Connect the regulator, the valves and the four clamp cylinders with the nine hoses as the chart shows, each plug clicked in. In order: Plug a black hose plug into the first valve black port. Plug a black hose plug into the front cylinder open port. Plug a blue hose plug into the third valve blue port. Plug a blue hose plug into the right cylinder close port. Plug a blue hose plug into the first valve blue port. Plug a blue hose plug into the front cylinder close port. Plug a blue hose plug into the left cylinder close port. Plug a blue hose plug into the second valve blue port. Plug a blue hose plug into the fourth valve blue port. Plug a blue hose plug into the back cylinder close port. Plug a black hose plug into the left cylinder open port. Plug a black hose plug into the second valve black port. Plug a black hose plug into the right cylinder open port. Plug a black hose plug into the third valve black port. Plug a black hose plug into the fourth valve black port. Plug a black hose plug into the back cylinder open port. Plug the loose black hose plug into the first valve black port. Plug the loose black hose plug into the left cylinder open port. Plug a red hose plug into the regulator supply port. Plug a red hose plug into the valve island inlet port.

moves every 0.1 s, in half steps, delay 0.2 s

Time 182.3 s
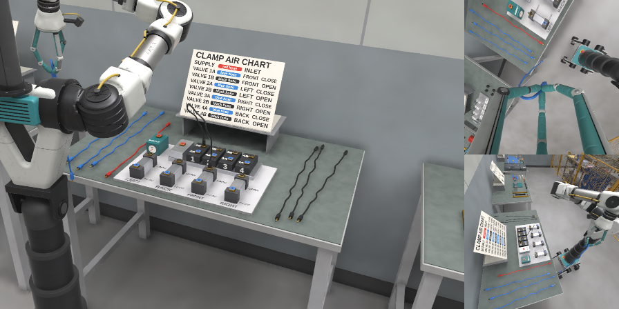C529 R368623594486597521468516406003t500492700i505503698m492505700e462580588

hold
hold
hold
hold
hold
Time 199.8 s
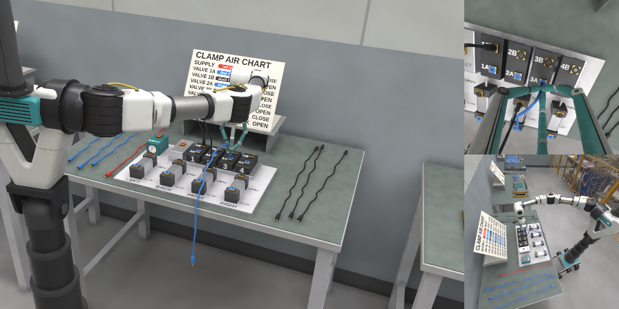C529 R511714644493600496581503442003t500492700i505503698m493506700e508631559

R496522498
R496522498
hold
hold
hold
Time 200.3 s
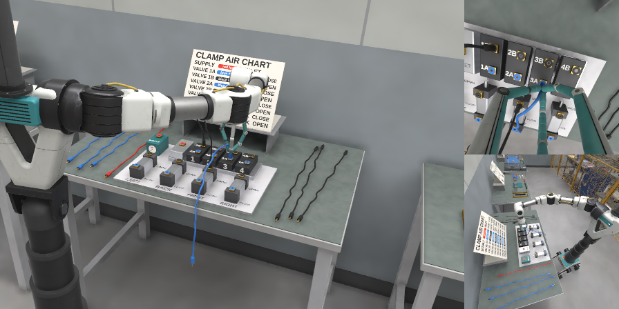C529 R511715644493600496581504442003t500492699i506503698m493507699e508631559

hold
hold
hold
hold
hold
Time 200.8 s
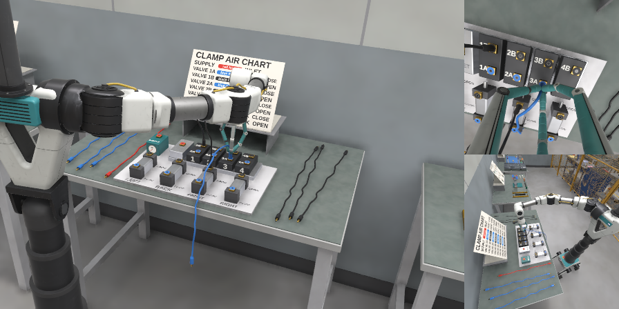C529 R511715645493600496581503442003t500492699i506503698m493507699e507632559

hold
hold
hold
hold
hold
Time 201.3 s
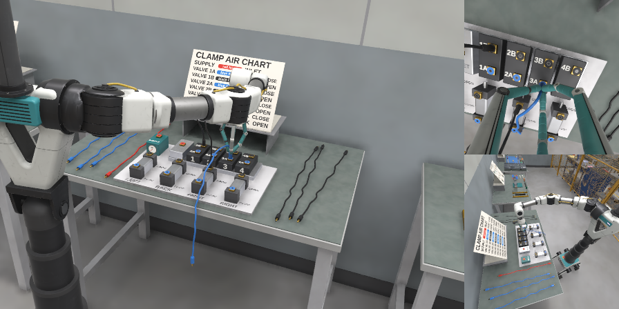C529 R511715645493600496581503442003t500492699i506503698m493507699e507632559

hold
hold
hold
hold
hold
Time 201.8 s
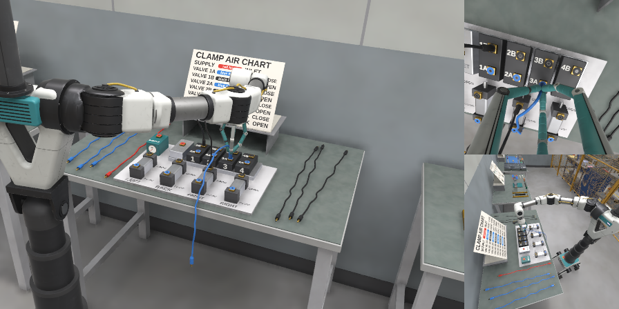C529 R511715645493600496581503442003t500492699i506503698m493507699e507631559

hold
hold
hold
hold
hold
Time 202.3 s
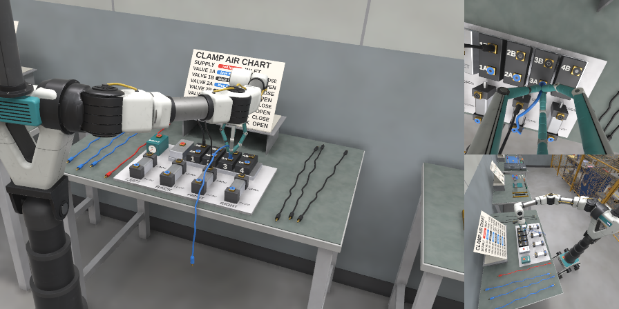C529 R511715645493600496581503442003t500492699i506503698m493507699e507631559

hold
hold
hold
hold
hold
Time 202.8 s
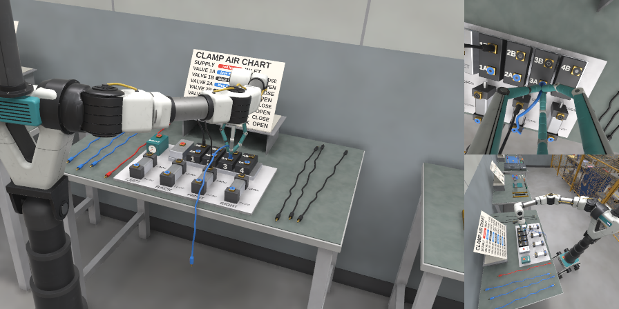C529 R511715645493600496581503442003t500492699i506503698m494507699e507631559

hold
hold
hold
hold
R496512495
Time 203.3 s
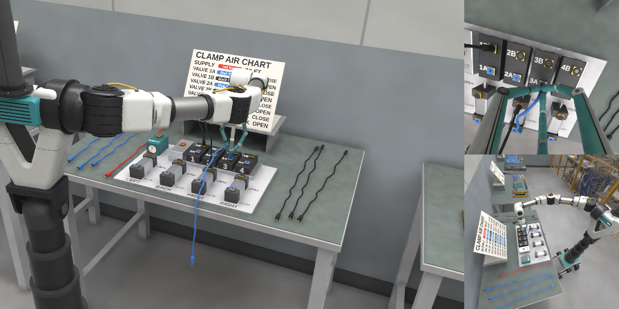C529 R511715645493600496581503442003t500492699i506503698m494507699e507631559

R497514497
R499516496
R499518496
hold
R496518495
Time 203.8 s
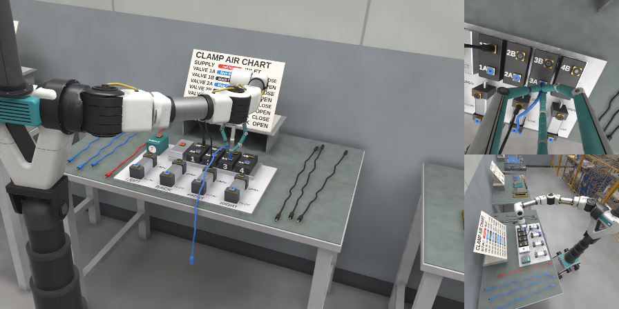C529 R511716645493600496581504442003t500492699i506503698m494507699e507632559

hold
hold
hold
R496514495
R495510494
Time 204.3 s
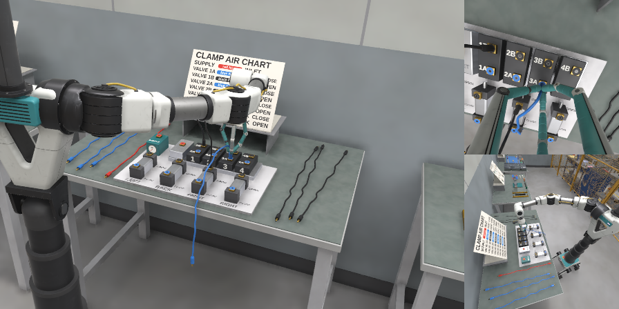C529 R511716645493600496581504442003t500492699i506503698m494507699e507632559

R495504494
R495500494
R498496494
R498492494
hold
hold
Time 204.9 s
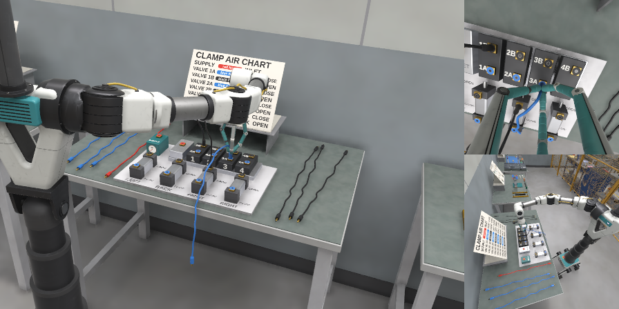C529 R511715644493600496581503442003t500492699i506503698m494507699e508631559

hold
R496496495t500506498i495498499m507493497
R495498497t500503498i498500499m503496498
R496496498t500494500i507505501m494501500
R496492498t500486500i514509501m487505500
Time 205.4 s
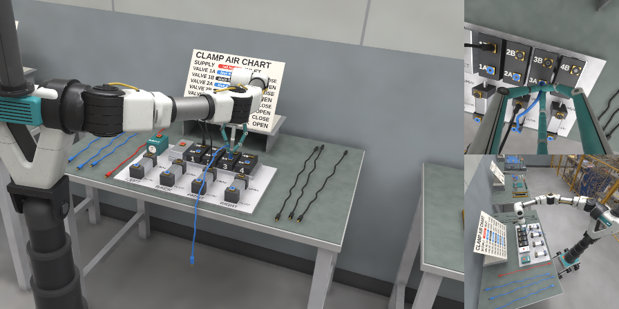C529 R512715644493600495581503442003t500491700i506502698m494506699e508631559

R497480500t500479500i519512501m480509500
R499468498t500486500m486507500
R501456494i506504500m494503500
R502446490500504497500
R502430477500508497500t500501500
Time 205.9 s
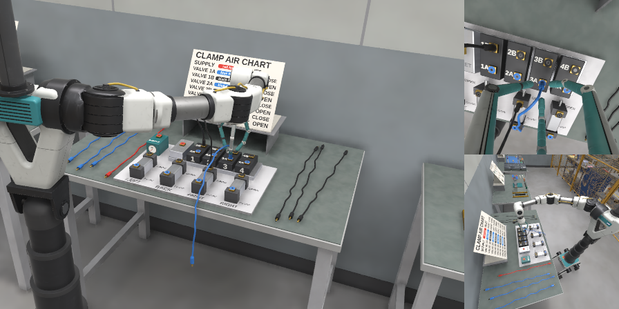C529 R512713644493600495581503442044t500471699i524514699m475514699e508630559

R503418462502516496500t500502500i499499500m501500500
R504422438502524496500t500504499i495497499m506497499
R506432418502532493500t500502500i499499500m502499500
R506448403502540493500t500503500i497498500m503498500e547474403
R504458397504544492500t500507498i492496498m507496498
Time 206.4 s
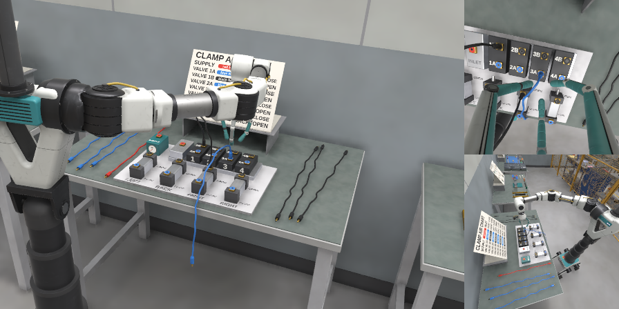C529 R513700639495600497577502436042t500473699i524514699m477514699e513625552

R496468400503546495500t500499500i500500501m499500500
R487478405502546496500t500497501m497502501
R480488418502546499500
R475498430502548499500
R472506440503548500500
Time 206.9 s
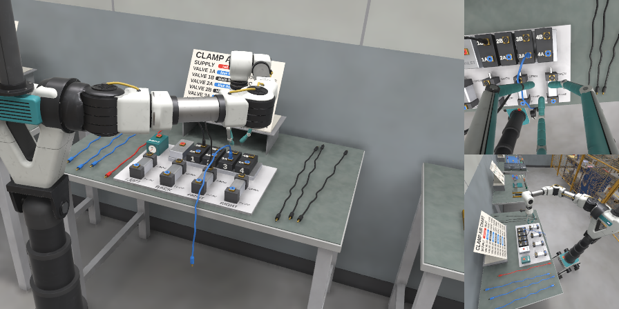C529 R514692620499600501555501416036t500475699i521512700m479512699e522620530

R470512444501548502500t500501500
R470512444501548502500
R471510441501548502500
R469510440503548503500
R468510438503546503500
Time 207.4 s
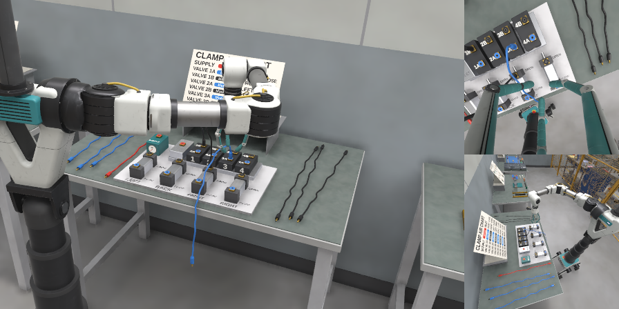C529 R509693607500600503523502403038t500474700i522513700m478513700e525620518

R469512440503546503500
R472512443503546500500i499500500m501500500
R473514442503548500500
R472514443503548500500
R469514443503548503500
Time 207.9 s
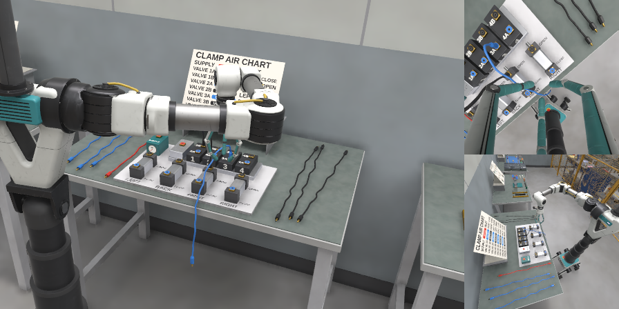C529 R503696595500600505490505401038t500475700i522513700m478513700e525619506

R470512444503548503500
R472512443503548503500
R472510443501548502500t500501500m500499500e494496445
R470514444503548500500
R469518446503546500500
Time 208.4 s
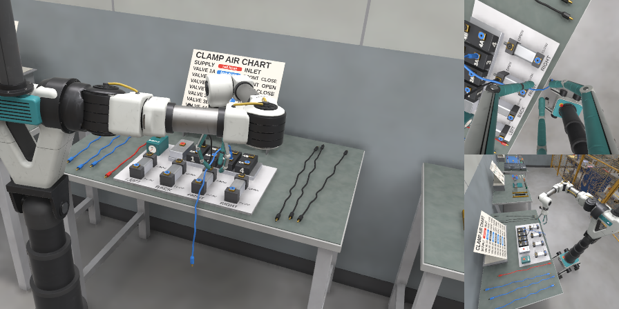C529 R498699584501600507457507410037t500475700i522513700m479513700e525617496

R467528450504546502500
R464542452505546503500
R459562453505548503500
R452582454507546505500
R446596459508546504500
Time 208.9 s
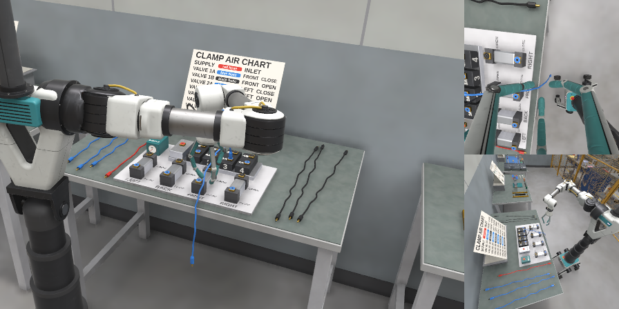C529 R492704574503600509429508430037t500476700i522513700m478512699e524616487

R443608464508544504500
R446612469508542504500
R455614472508538504500
R466612476507530502500
R475608482506522501500
